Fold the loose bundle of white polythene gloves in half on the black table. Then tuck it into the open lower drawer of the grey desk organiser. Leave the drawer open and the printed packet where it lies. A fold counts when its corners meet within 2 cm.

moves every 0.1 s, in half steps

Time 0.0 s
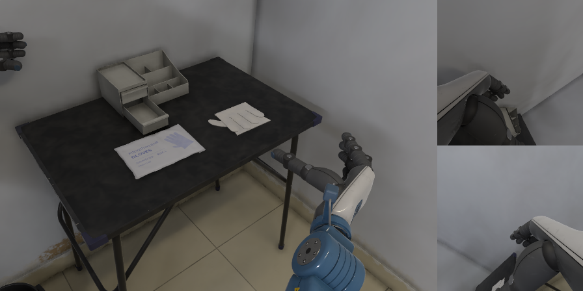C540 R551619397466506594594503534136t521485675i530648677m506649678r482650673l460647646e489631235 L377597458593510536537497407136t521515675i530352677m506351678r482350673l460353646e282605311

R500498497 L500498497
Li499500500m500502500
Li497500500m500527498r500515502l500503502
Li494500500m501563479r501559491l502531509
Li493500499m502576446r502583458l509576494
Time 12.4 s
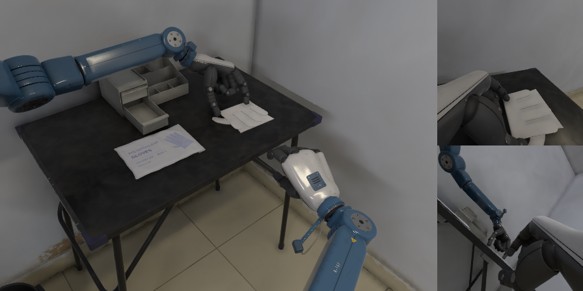C540 R540666434469551580467415541020t521537677i522595678m509562605r485557594l469556585e515633287 L512663504535581453419501441064t521491676i521374678m509438605r486443594l470444585e382612445

Li500503501
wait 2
L500490497t500496500i500504500
L501484498t500495500
L506480502499502502500t500495500i500503500
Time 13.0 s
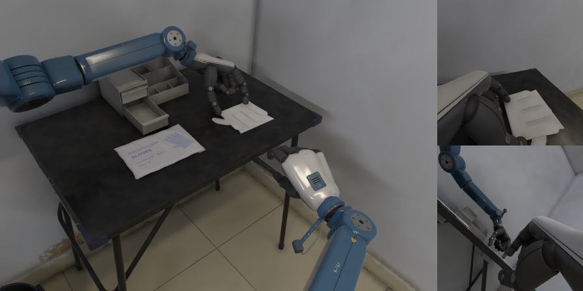C540 R541666434469551580467415541020t521537677i522595678m509562605r485557594l469556585e515633287 L512663504535581453419501441059t522488676i521378678m509438605r486443594l470444585e382612445

L512482507499504502500t500496500i500504500
L517488508i500504500
L514498508t500498500i500502500
L509504505t500489500i501509500m500500497r500500497l500500498
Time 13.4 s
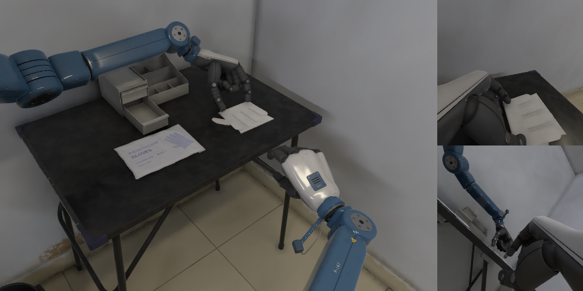C540 R541666434469551580467415541020t521537677i522595678m509562605r485557594l469556585e515633287 L515661506533581451418499443052t522484676i521382678m509438605r486443594l470444585e388609445

L504508501t500498500i500502500m500499500r500500499l500501500
L501506498t500503500i500499500m500500501r500500501l500500501
Ll500500501
Lr500500501
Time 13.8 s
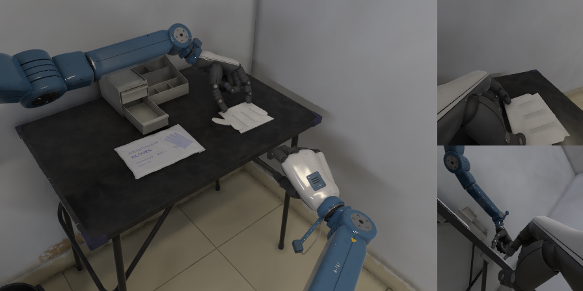C540 R540666434469551580466415541020t521537677i522595678m509562605r485557594l469556585e515633287 L516662507534581451418500443051t522483677i521384678m509438605r486443594l470445585e390608445

hold
hold
L498498496t500503500i500497500
L498500496
L498502496i500497500
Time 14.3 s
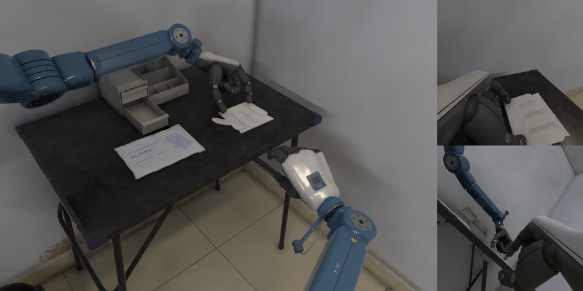C540 R541666434469551580467415541020t521537677i522595678m509562605r485557594l469556585e515633287 L516663507534581452418500443054t522485677i521382678m509438606r486443594l469445585e389609445

L500504497
L500504497t499501500
L498506496t499502500
hold
L498504496t498502500i499498499
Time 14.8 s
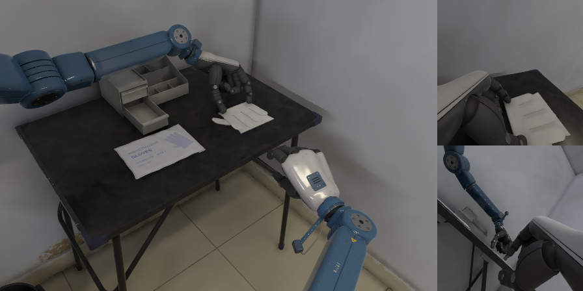C540 R540666434469551580466415541020t521537677i522595678m509562605r485557594l469556585e515633287 L516663507534581452418500442055t523486677i522381678m509438606r486443594l469445585e390609445

hold
hold
Lt497502500i499497500
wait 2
L499504494t497503500
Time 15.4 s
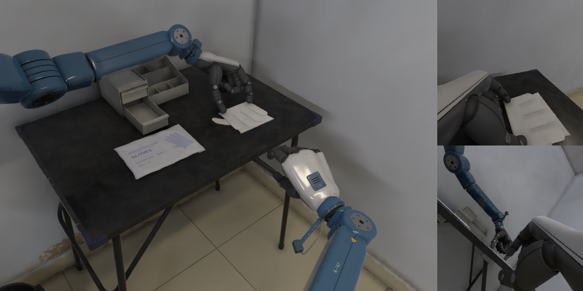C540 R540666434469551580466415541020t521537677i522595678m509562605r485557594l469556585e515633287 L516663507534581452418500443056t522487677i522380678m509438606r486443594l469445585e390609445

L501504486500500500500t496503500
L503504474498500499500
L504506460497498498500i499498501
L507506449497498498500
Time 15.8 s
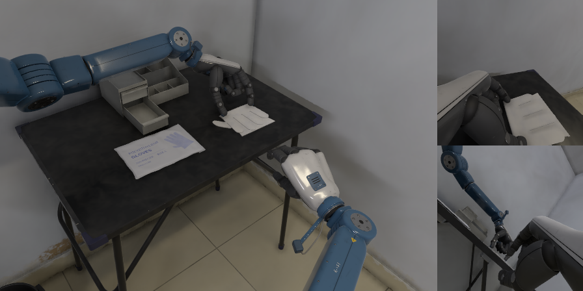C540 R540666434469551580467415541020t521537677i522595678m509562605r485557594l469556585e515633287 L517663503535580451419499442058t521488677i521379678m509438606r486443594l469445585e388611444

L509504441495498496500
L511506437495498496500t499500500i500499500
L510504436494498495500t500493500i501506500m500500498r500500498l501500498
L508504435t501486499i501513499m500501495r500500496l501499496
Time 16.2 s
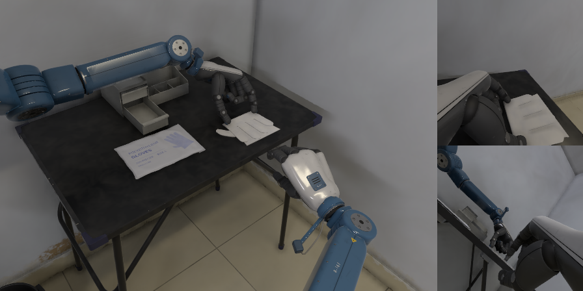C540 R541666434469551580467415541020t521537677i522595678m509562605r485557594l469556585e515633287 L519663491538577449420500440054t522484677i521381679m509438604r486443593l470444584e381617442

L504502434494498495500t501481499i502518499r500500496
L502502436494498495500i501514499m500500495r500500496l501499496
L498500438494498495500t499491499i500509499m500500495r500500496l501499497
L498500438494500495500r500500496l501499497
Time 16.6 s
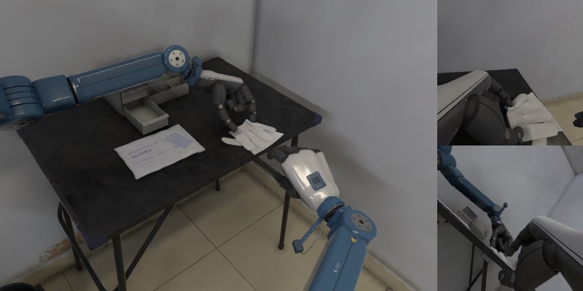C540 R540666434469551580467415541020t521537677i522595678m509562605r485557594l469556585e515633287 L520663478541575447421500439030t522469676i522396677m509439597r486443587l470443579e375622439

L499500440495500496500t499498500m500500496r500499496l500499497
L500500449495500496500i500501500m500499496r500499496l500499497
L499500459t499500501m500498498r499498498l500500499
L499500469496500499500m500499502r499499501l500501501
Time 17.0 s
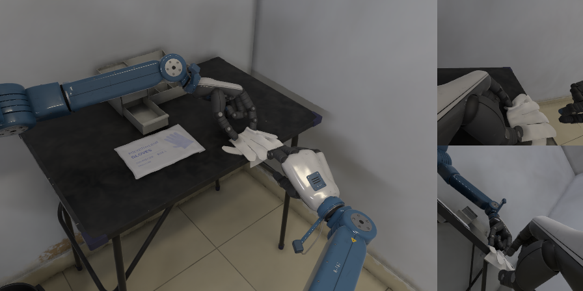C540 R540666434469551580467415541020t521537677i522595678m509562605r485557594l469556585e515633287 L520663470542573446421500439029t523468676i522397677m509437594r486442584l469442576e370626437

L499500482m500500504r500500503l501501503
L499500492498500499500m500501505r500500504l501501504
Lt499501500m500501504r500500504
Li500500501m500500504r500500503l500501503
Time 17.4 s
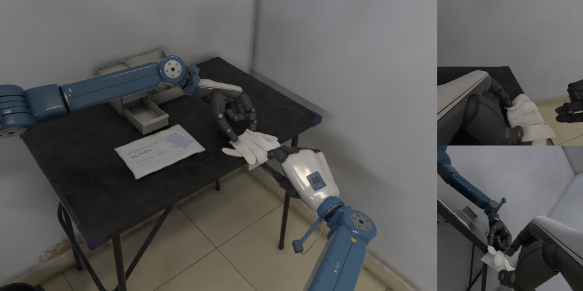C540 R540666434469551580467415541020t521537677i522595678m509562605r485557594l469556585e515632287 L520663468543572445421500438029t523468677i522397677m509438600r486442589l470443580e369627436

Li499500501m500500503r500501503
Ll500501502
L501502496m500500502
Lt499499500i500501500r500500501
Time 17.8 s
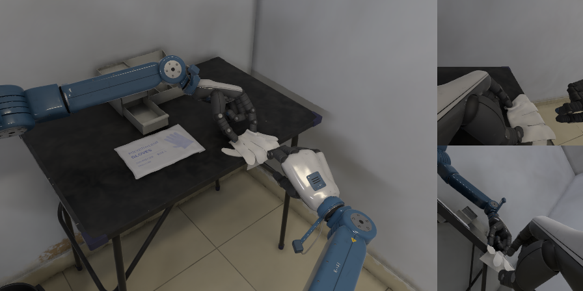C540 R540666434469551580466415541020t521537677i522595678m509562605r485557594l469556585e515633287 L520663468543572445421500438030t523469677i522397678m509439602r486443591l469445582e369627436

Ll501500501
hold
L500504497m500500501r500500501
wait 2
L501502496499500502500
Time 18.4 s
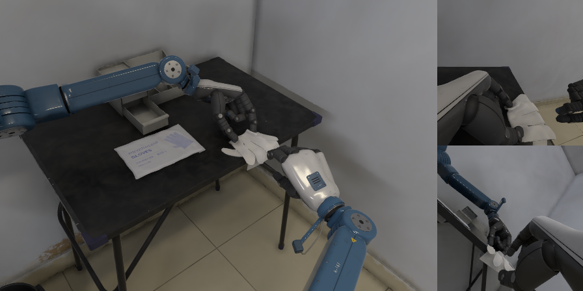C540 R540666434469551580467415541020t521537677i522595678m509562605r485557594l469556585e515632287 L520663468543572445421500438029t523468677i522397678m509439604r486443592l470445583e369627436

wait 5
Lt498501500i499499500
Lt498507500i499493500m500500501r500500501l500500501
Lt498516500i499485500m500500502
Lt499519500i500483500r500500501l500500501
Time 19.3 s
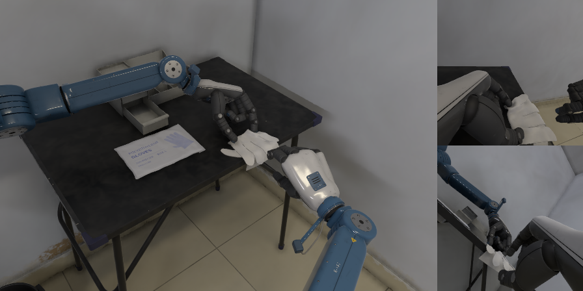C540 R541666434469551580467415541020t521537677i522595678m509562605r485557594l469556585e515632287 L520663468543572445421499438038t523474677i522390678m509439605r486443593l470445584e370627436

Lt498517500i500486500
Lt498512499i500490499
Lt497508499i499493499
hold
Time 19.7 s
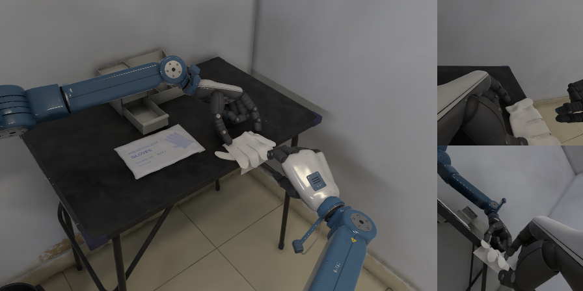C540 R541666434469551580467415541020t521537677i522595678m509562605r485557594l469556585e515633287 L520664468542572444421499438062t523491676i522376678m509439605r486443593l470445584e370627436

L500500497i499498500
Lt497500500i499500500
Li499501500
Lt497498501i499502500
Lt497497501
Li499503501
Lt497496500
Lt497496500i500504500
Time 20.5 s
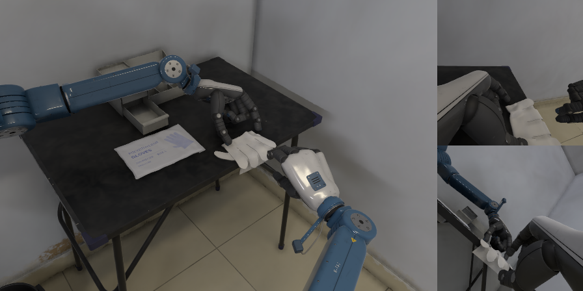C540 R540666434469551580466415541020t521537677i522595678m509562605r485557594l469556585e515632287 L520663468542571444421499438063t522491677i521376678m509439605r486443593l470445584e370627436

Lt497496500
Lt497496500i500503500
hold
hold
hold
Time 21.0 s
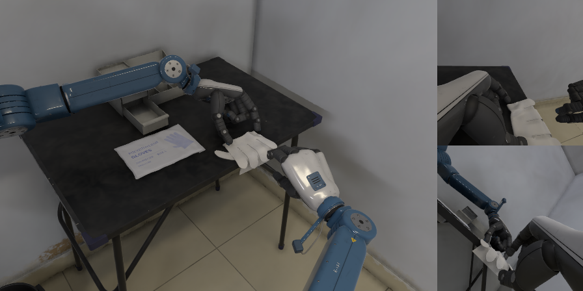C540 R540666434469551580466415541020t521537677i522595678m509562605r485557594l469556585e515632287 L520663468542571444421499438058t522488677i521379678m509439605r486443593l470445584e370627436

hold
Lt496498499
hold
Rt500497500i500506501m500500503
Rt500483503i500521503m499504525r500499512l501500502
Rt500464502i500536502m497530557r499510549l503496527
Rt500459499i505538499m495561562r497545573l497524561
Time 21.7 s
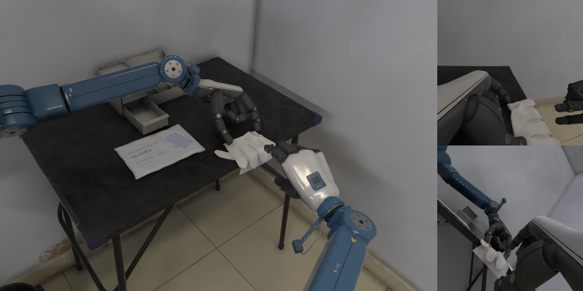C540 R540666434469551580467415541070t521510680i522626681m506578652r484558630l472551604e515632287 L520663468542571444421499438058t521488676i521379678m509439605r486443593l470445584e370627436

Rt501470497i505527497m496572543r498583560l490574561 Li500500499
Rt500481496i507517496m500550514r498573527l486587530 Lt496499500
Rm502528502l494556501
Rm502513499r500517498l500523493 Lt496500500i500499500
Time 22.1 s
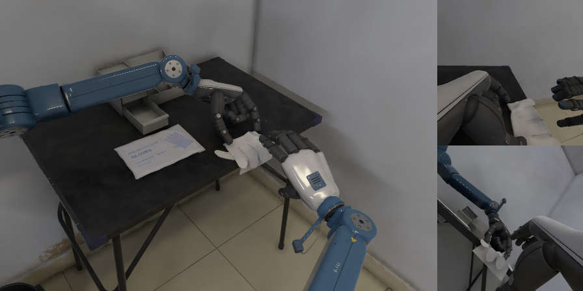C540 R540666434469551580466415541136t521485675i529648677m506645678r482640674l459639650e515632287 L520663468542571444421498438058t521488676i521379677m509439605r486443593l470445584e370627436

Rr500511499
Rt500501500i500496501m500499499r500501499 Li500499501
R499498494503502490500t500504501i500493501m500494500r500493500l500498501
R502500491507502478500t500507501i500490501m500491500r500489500l500495503
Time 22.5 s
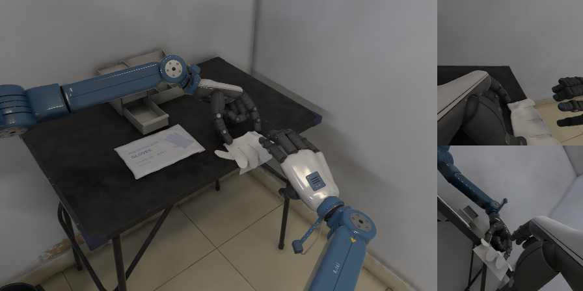C540 R541666434472551581463416540135t521487676i529642678m506644678r483641673l461642649e515633286 L520663468542571444421499438059t521488676i522378678m509439605r486443593l470445584e370627436

R504502485512504466500t500509501i500490500m500490500r500490500l500494503 Lt496500500
R508502483516504457500t500510501i500490500m500490500r500490500l500493503
R508506481522504446500t500510500i500490500m500490500r500490500l500494503 Lt496501501
R508506481524504437500t500511500i500490500m500490500r500489500l500494503
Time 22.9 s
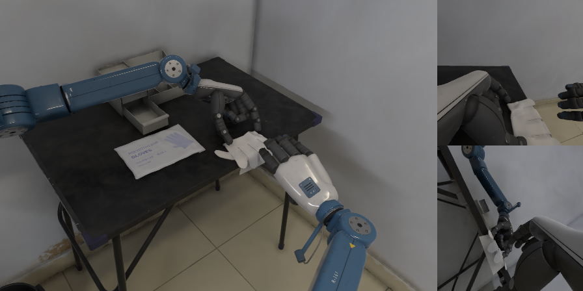C540 R543667431491547588438428532108t521500677i529629678m506630678r483628673l461632653e515636280 L520663468542571444421498438059t521488677i521378678m509439605r486443593l470445584e370627436

R506512479526504429500t500511500i500490500m500489500r500489500l500493502
R506510482528504425500t500510500i500490500m500489500r500489500l500491502
R507514485529502424500t500510500i501490500m500489500r500495500l500491500 Lt497501499
R506514489528500423500t500510500i500495500m500495500r500495500l499496498
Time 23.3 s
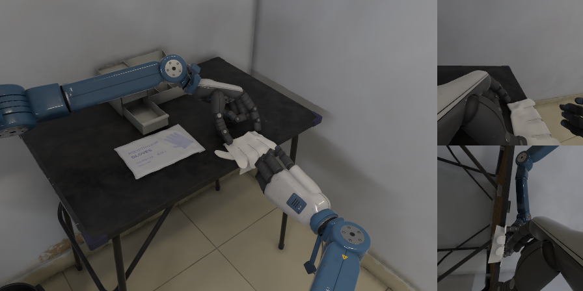C540 R546669429513527595409465523081t521513677i530615678m506616678r483617673l462618657e512640273 L520663468542571444421498438059t521488677i521378678m509439605r486443593l470445584e370626436

R505514494526500421500t500503500i500496500m500495500 Lt497502499
R504514495525500423500t500503500l499502499
R504514498527498424500t500501500i500499500m499500500l499500500
R502516501525496423500t500509500i500495500m500499500l500499500
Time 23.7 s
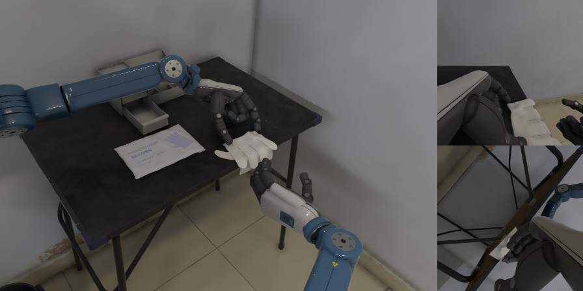C540 R547671428519498598403513519075t521518677i530613678m506614678r483614673l460618655e508644271 L520663468542572444421499438060t521489677i521378678m509439605r486443593l470445584e370627436

R502516504526496421500t500501500i500499500
R502512507526494421500t500501500i500501500m500499500e482506526 Li500500499
R501514511525492423500
R499512514524492425500i500501500 Lt496501499
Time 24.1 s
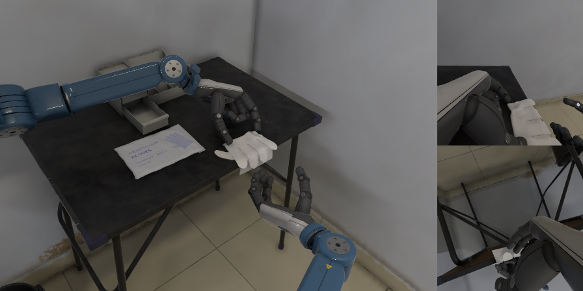C540 R547673430505471596423559522072t521520677i530613678m506613678r483614673l461616655e504645274 L520663468542572444421498438059t522489677i522378677m509439605r486443593l470445584e370627436

R499510517523492426500
R496508518520492429500 Li500500501
R498506516518492438500
R496506515515494448500
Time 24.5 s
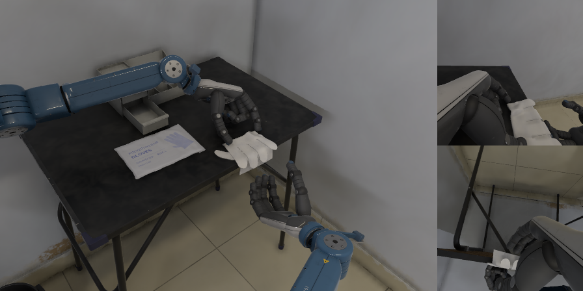C540 R545675434482459590456585530072t521520677i530613678m506613678r483614673l461616655e504644281 L520663468542572444421499438060t521490676i522378678m509439605r486443593l470445584e370627436

R497502513512494459500
R496500512509496466500 Li499500500
R499498507505498481500 Lt496500501
hold
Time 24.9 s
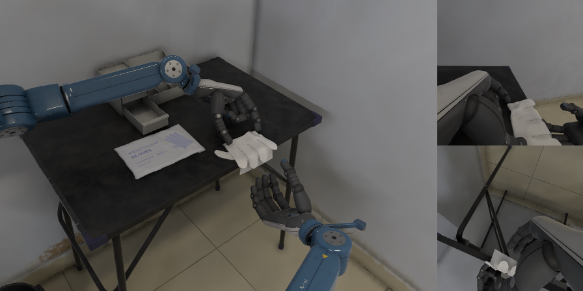C540 R544675436471458586472590534072t521520677i530613678m506613678r483614673l461616655e504642285 L520663468542571444421499438060t521489677i521378678m509439605r486443593l470445584e370627436

R500496497
Lt497500500
hold
R500498497500500500500
Li500500499
Lt497500499
hold
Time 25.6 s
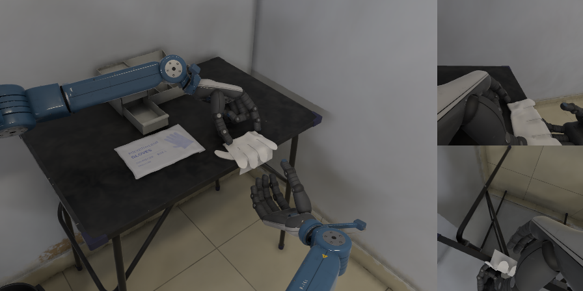C540 R544675436472459587472590534072t521520677i530613678m506613678r483614673l461616655e504642284 L520663468542571444421498438059t521489677i521378678m509439605r486443593l470445584e370626436

R496496505
R491496511
R484496520502500501500
R480498525503500502500 Li500500501
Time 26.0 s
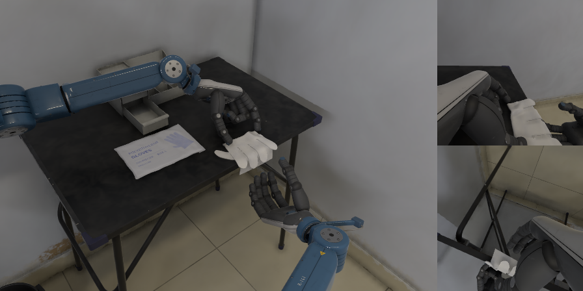C540 R542675438472458586472590534072t521520677i530613678m506613678r483614673l461616655e503642286 L520663468542572444421499438060t521489676i521378677m509439605r486443593l470445584e370627436

R478498531
R477496533503500502500
R479490530
R480482525502502501500 Lt496500500
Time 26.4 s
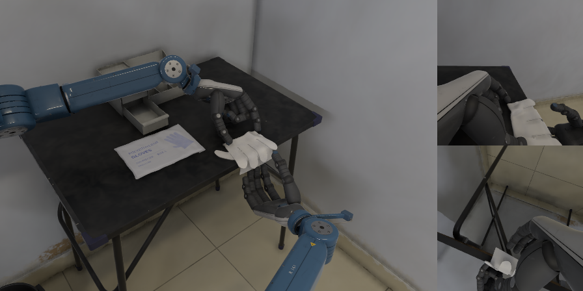C540 R538675445472456585470588536072t521520677i530613678m506613678r483614673l461616655e501641293 L520663468542571444421499438060t521489676i521378678m509439605r486443593l470445584e370627436

R489480514
R492482507
hold
R498494499
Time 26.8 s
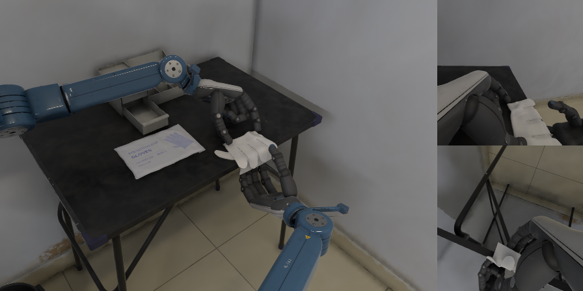C540 R536671447473456586471588537072t521520677i530613678m506613678r483614673l461616655e500641293 L520663468542571444421499438059t521489676i521378678m509439605r486443593l470445584e370627436

R500496497
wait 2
Li499500499
Lt496500500
R499496494
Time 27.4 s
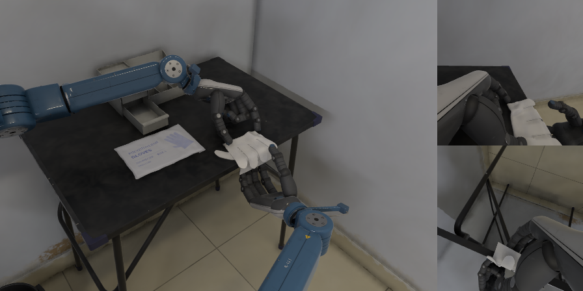C540 R536671447473456586471588536072t521520677i530613678m506613678r483614673l461616655e500641293 L520663468542571444421499438060t521489677i521378678m509439605r486443593l470445584e370627436

R499494494
Lt497499500i500499500
hold
hold
R500498497498500496500t500502500i500497500m500498500r500497500l500496500 Li500500501
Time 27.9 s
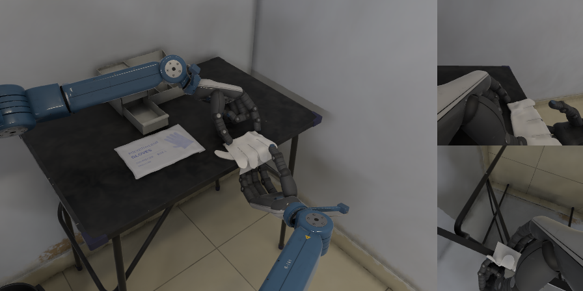C540 R536671447473456586471588536072t521520677i530613678m506613678r483614673l461616655e500641292 L520663468542571444421498438059t521489677i521378677m509439605r486443593l470445584e370627436

R501496496493498492500t500505500i500495500m500495500r500495500l500494500
R503494492491498493500i500495500r500495500l500494500
R506492489491500493500t500504500i500495500m500495500r500495500l500494500
R506494487491500493500t500504500i500495500m500495500r500495500l500494500
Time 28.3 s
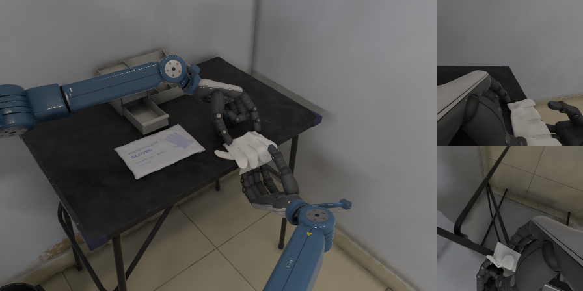C540 R537671446471462588475592531062t521525677i530607678m506608678r483608673l461609655e503641289 L520663468542572444421499438059t521489677i521378678m509439605r486443593l470445584e370627436

R508494486489500491500t500504500i500494500m500495500r500495500l500494500
R510492487489500491500t500504500i500494500m500495500r500495500l500494500
R509490489491500493500t500505500i500494500m500495500r500495500l500494500
R506488489491500493500t500505500i500494500m500495500r500495500l500495500e514492496
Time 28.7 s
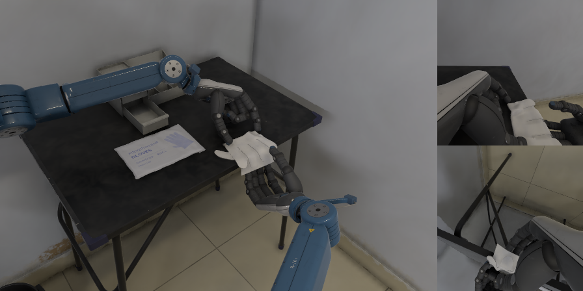C540 R538670444469470590480595525049t522530677i530600678m506601678r483602673l461601655e507640284 L520663468542571444421499438059t521489677i521378678m509439605r486443593l470445584e370627436

R505486491491500493500t500505500i500494500m500495500r500495500l500495500e514492496 Li500499499
R502486494491500493500t500505500i500494500m500495500r500495500l500495500
R500488497491498493500t500505500i500494500m500495500r500495500l501495500
R500488500492498491500t500506500i500494500m500495500r500495500l501495500
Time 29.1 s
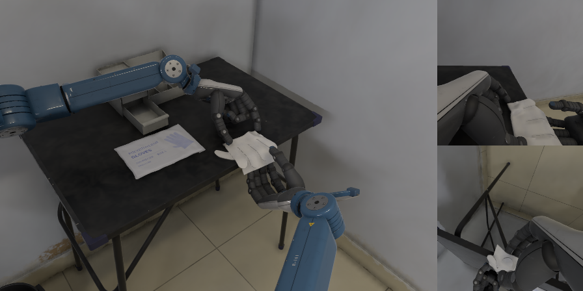C540 R539669443467478592485597518036t522536677i529592678m506595678r483595673l461595655e511638282 L520663468542571444421498438060t521489677i521377678m509439605r486443593l470445584e370627436

R500490500492500491500t500506500i500494500m500495500r500495500l500495500 Li500501500
R497494500494500495500t500506500i500494500m500495500r500495500l500496500 Lt496500500
Rt499506500i500494500m500495500r500495500l500496500 Li500501501
Rt499506500i500494500m500495500r500494500l500496500
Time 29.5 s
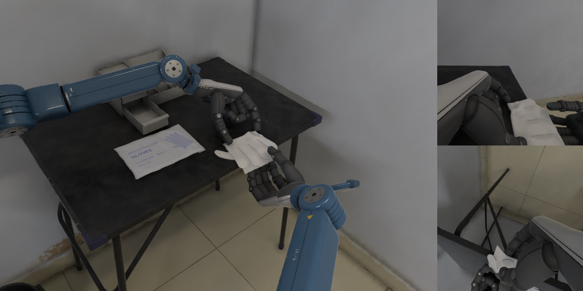C540 R539668444466483593489598514022t522543677i529584678m506588678r483589673l461589655e513636282 L520663468542571444421498438059t521489677i521378678m509439605r486443593l470445584e370627436

Rt500506500i500494500m500495500r500494500l500496500
Rt500506500i500493500m500495500r500494500l500496500
Rt500506500i500493500m500495500r500494500l500496500
Rt500506499i500493499m500495500r500494500l500496500 Lt499498500i500501500
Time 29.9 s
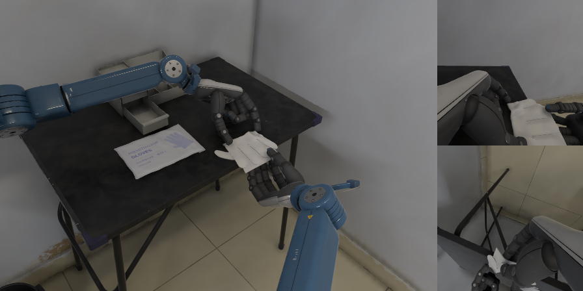C540 R539668444466483593489598514007t521551677i530576679m506582678r483581673l461584655e513636282 L520663468542572444421499438059t521489677i522379678m509439605r486443593l470445584e370627436

Rt500506500i500493499m500495500r500494500l500496500 Lt500494500i500505500m500500497r500500497l501499498
Rt500506500m500495500r500494500l500495500 Lt500490500i500509500m500501495r500500496l501499496
Rt500507500m500495500r500494499l500495500 Lt500492500i500507500r500500496
Rt500504499m500495500r500495499l500495500 Lt499493500i500506500m500500495r500500496l501499496
